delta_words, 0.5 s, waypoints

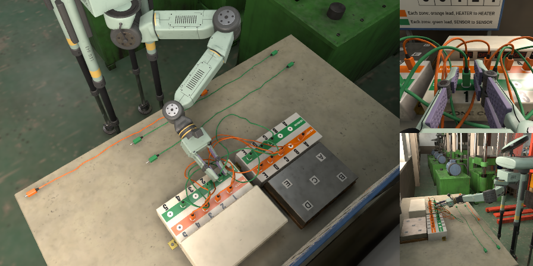R 66 918 408, 58 21 -78, -80 0 -60, 26. Base. Camera 1009, 1 86 52, 100 -1 0

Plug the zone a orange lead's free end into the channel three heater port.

R right 1 down 2 near 1 close 26
